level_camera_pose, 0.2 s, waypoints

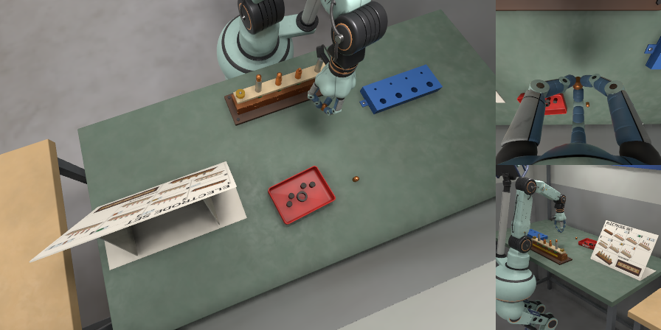R 205 621 377, 2 100 -4, 99 -3 -16, 10, tips 0 -13 146, 10 6 146, -12 7 146. Base. Camera 760, -2 95 30, 100 2 0
R551655344502600496599497484010t500500500i500500500m500500500 B500500500

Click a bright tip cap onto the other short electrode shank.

R547651356502600497599498484000t500512493i484490489m516490490
